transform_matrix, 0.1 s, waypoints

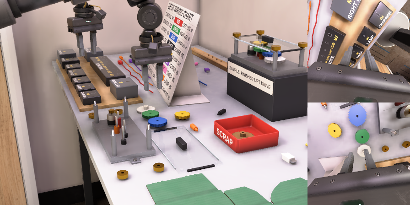R 583 -85 893, 0 -1 -100, -100 0 0, 30. L 434 192 953, 0 0 -100, -94 -33 0, 35. Base. Camera 251 -1207 1272, 27 90 -35, 95 -30 -3
right matrix: 0.000 -1.000 0.001 0.583 -1.000 0.000 -0.005 -0.085 0.005 -0.001 -1.000 0.893; gripper: 0.030
left matrix: 0.327 -0.945 0.000 0.434 -0.945 -0.327 -0.002 0.192 0.002 0.001 -1.000 0.953; gripper: 0.035
base: 0.000 0.000 0.000

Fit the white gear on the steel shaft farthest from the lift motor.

right matrix: 0.018 -1.000 0.003 0.573 -1.000 -0.018 0.003 -0.065 -0.003 -0.003 -1.000 0.888
left matrix: 0.327 -0.945 0.000 0.434 -0.945 -0.327 -0.003 0.191 0.002 0.001 -1.000 0.954
base: 0.000 0.000 -0.001
